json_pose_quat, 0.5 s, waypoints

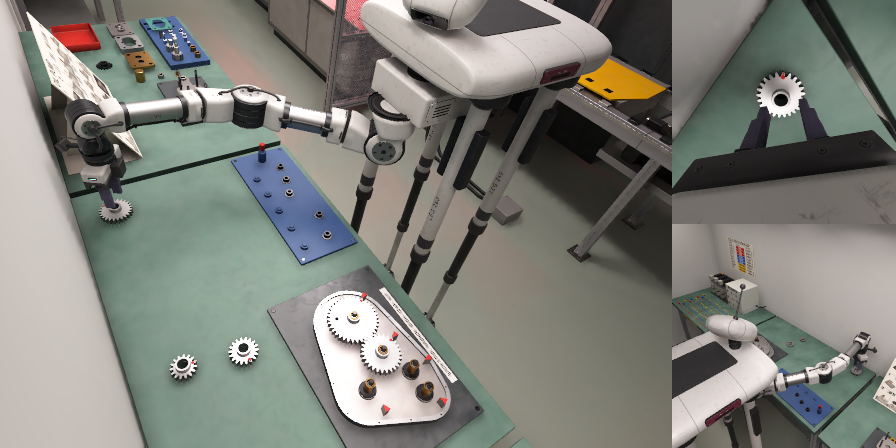R 892 -214 51, -1 -2 -100, -53 -85 2, 41. Base. Camera 922 681 832, -45 -53 -72, -84 53 13
{"arm": {"position": [0.892, -0.214, 0.051], "rotation": [0.009, 0.962, -0.273, -0.003], "gripper": 0.041}, "base": [0.000, 0.000, 0.000]}

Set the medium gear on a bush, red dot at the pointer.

{"arm": {"position": [0.898, -0.213, 0.019], "rotation": [0.005, 0.962, -0.273, -0.002]}}
